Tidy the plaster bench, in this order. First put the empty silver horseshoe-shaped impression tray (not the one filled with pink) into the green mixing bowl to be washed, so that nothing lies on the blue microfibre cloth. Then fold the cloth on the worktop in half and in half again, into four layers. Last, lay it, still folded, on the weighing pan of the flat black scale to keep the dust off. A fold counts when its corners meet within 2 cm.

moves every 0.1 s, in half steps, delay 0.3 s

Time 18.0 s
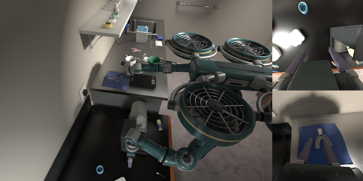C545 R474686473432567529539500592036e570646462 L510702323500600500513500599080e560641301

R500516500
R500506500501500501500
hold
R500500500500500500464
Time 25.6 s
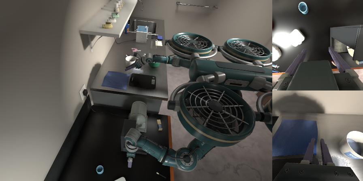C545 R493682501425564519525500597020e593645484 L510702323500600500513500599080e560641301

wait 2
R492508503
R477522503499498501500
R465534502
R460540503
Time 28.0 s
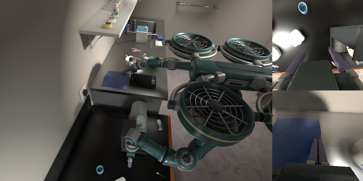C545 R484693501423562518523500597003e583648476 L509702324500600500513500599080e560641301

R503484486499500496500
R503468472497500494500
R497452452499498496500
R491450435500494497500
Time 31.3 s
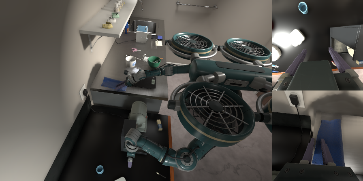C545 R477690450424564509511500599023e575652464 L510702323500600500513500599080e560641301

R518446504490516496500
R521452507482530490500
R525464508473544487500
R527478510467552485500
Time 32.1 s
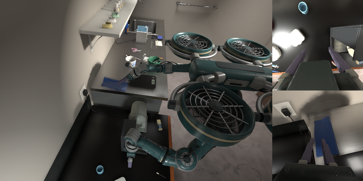C545 R483678452432572517538515591027e573648464 L510702323500600500513500599080e560641301

R528500508466558483500
R530502507465558485500
R530506507465556485500
R528508506466556483500
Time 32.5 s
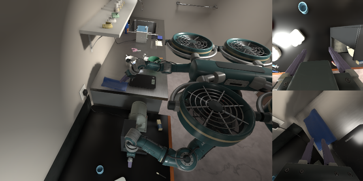C545 R489677454451585520576529558027e569645460 L510702323500600500513500599080e560641301

R527510504466556483500
R525510503466554483500
R521510504473544487500
R516506501480530492500
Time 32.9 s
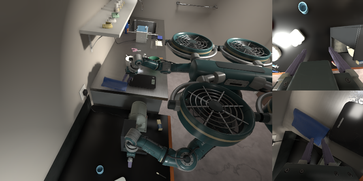C545 R495678456468594514594529517027e566642456 L510702323500600500513500599080e560641301

R508504500489518494500
R504500501494510497500
hold
R501500501500502500500
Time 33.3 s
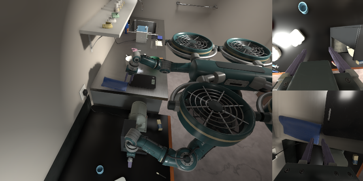C545 R499680456478598505596522486027e564639455 L510702323500600500513500599080e560641301

hold
hold
hold
R496512499499502499500
R490534496499504499500
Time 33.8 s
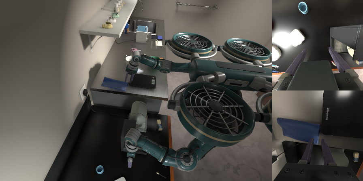C545 R499680456480598504596521482027e564639455 L510702323500600500513500599080e560641301

R486550497500506500500
R486558497500506500500
R487554499
R493544499500502500500
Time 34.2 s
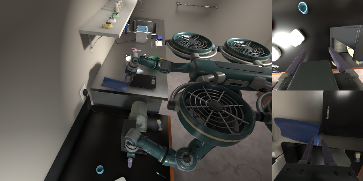C545 R498683456480598503596520481027e564638454 L510702324500600500513500599080e560641301

R496532499
R499518499
R500514500
R500510500
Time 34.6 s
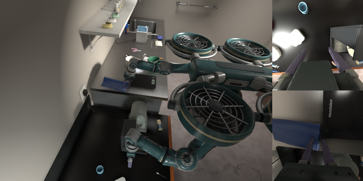C545 R496693455481598504596520478027e563639450 L510702323500600500513500599080e560641301

R500508500
R500506500
R497504500500500503491
R493504501501500504500
R489504503501500507483
R484504504501500507500
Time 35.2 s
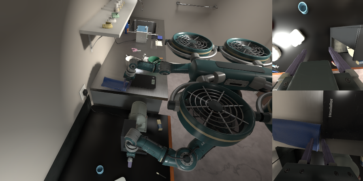C545 R496694455481598504596519478027e563639450 L510702324500600500513500599080e560641301

R486504503501500507478
R487502501501500507500
R493504501
R496506501
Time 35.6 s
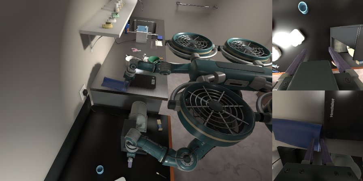C545 R494694456478597505595522478014e563639450 L510702324500600500513500599080e560641301

hold
hold
hold
R507484499
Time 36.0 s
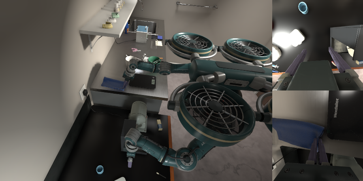C545 R492694456475597505594525478004e563639450 L509702324500600500513500599080e560641301

R513466499501502501500
R520446497
R525438494
R533434493
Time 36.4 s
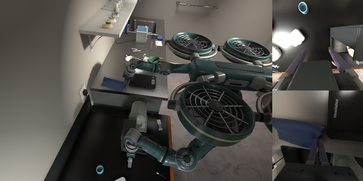C545 R493692456475597506594526478004e563639450 L510702323500600500513500599080e560641301

R540436491
R537448491
R530464493
R518480496
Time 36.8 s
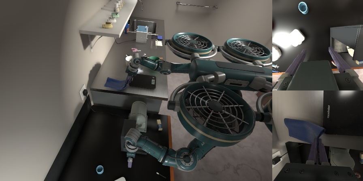C545 R498680455474596506594527478004e565642455 L510702323500600500513500599080e560641301

R511490497
R506496500
R503496500
R500498500
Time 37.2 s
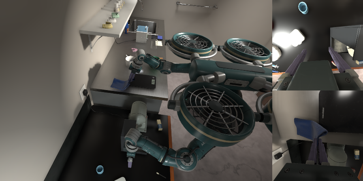C545 R503673454474596506594526478004e567643457 L510702323500600500513500599080e560641301

hold
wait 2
R475500506500500503500
R448500513500498506500
R428504519503498514500
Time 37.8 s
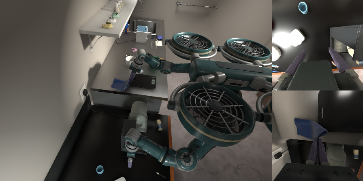C545 R504673454475597506594526478004e567643458 L510702323500600500513500599080e560641301

R421510523506500523500
R425518521507500527500
R434524519507500530500
R442530516507500530500
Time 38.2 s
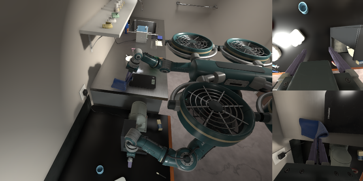C545 R496673456472596506593529478004e564637455 L509702324500600500513500599080e560641301

R449536514507500530500
R456538513506500525500
R463540511504500518500
R472536509503500514500
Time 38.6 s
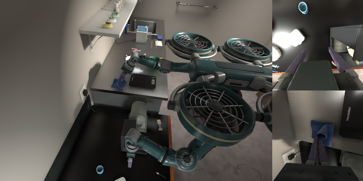C545 R483678460455589510586546480004e563638453 L510702323500600500513500599080e560641301

R479528504501500510500
R487520504501500507500
R493512501
hold
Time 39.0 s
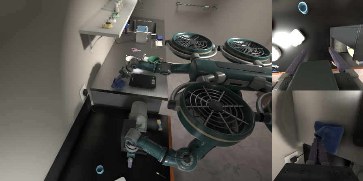C545 R475685462444582513580558481004e564642452 L510702323500600500513500599080e560641301

R497502500
hold
hold
R500500500
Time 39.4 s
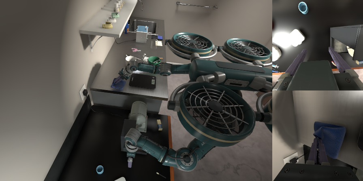C545 R473688462441580513578560482004e564642451 L510702323500600500513500599080e560641301

hold
hold
hold
hold
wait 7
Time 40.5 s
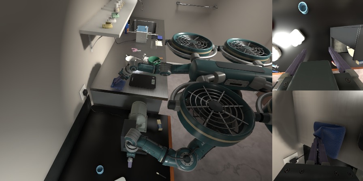C545 R473688462441580513578560482004e564642451 L510702323500600500513500599080e560641301

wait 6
R500500500501500501518
hold
R500500500500500500500
hold
hold
hold
hold
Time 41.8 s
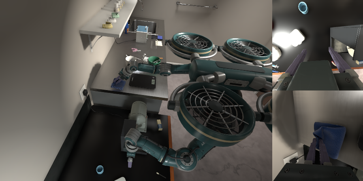C545 R473688462441580514578560482015e564642451 L510702323500600500513500599080e560641301

R503482500
R507456499500500500530
R510440496507494499500
R510440496516484496500
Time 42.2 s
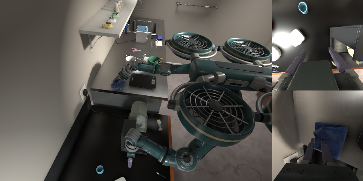C545 R473688462441580513578560482022e564642451 L510702323500600500513500599080e560641301

R510452493525470491500
R511466491534460489500
R511480489541454487500
R510488487545450486500
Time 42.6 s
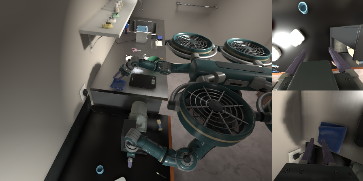C545 R475676461442580515580560492031e565641453 L510702323500600500513500599080e560641301

R508496489545448486500
R510500490545448486500
R510504490545450486500
R508508489545450486500
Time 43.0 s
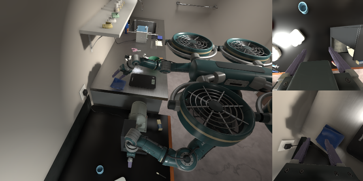C545 R477673459443580519581549534052e564639454 L510702323500600500513500599080e560641301

R508512489545448486500
R508518489545448486500
R507520490544450487500
R506520489544450487500
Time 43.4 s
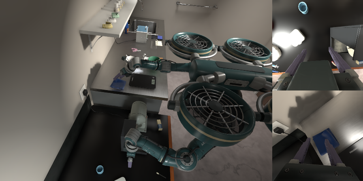C545 R479673457444579524568528568052e565640456 L510702323500600500513500599080e560641301

R506516491537458489500
R506514494525470491500
R504508496514482494500
R501504496508490497500
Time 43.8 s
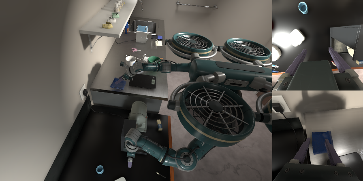C545 R480677455442576528536493593052e566642457 L510702323500600500513500599080e560641301

hold
hold
R500500500500500500500
hold
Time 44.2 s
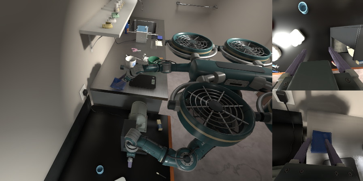C545 R481679454441575529525483595052e567642458 L510702323500600500513500599080e560641301

hold
R496508501
R484528507
R475546511499498499500
R472556511
R476554510
R486548506
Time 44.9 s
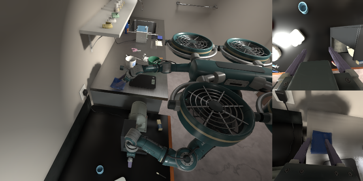C545 R480681455441575529525482595052e567643457 L510702324500600500513500599080e560641301

R494536503
R499522501
R499516501
R499512501
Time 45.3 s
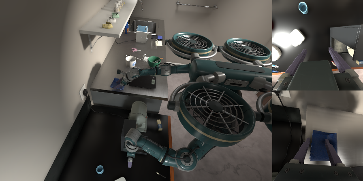C545 R475690457441576528524483596052e565644451 L510702323500600500513500599080e560641301

R499508501
R499506501
R499504501500502500493
hold
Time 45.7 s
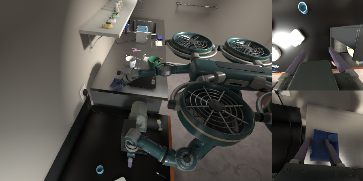C545 R475692457441576528523483596051e565644451 L510702324500600500513500599080e560641301

hold
R501504501
hold
hold
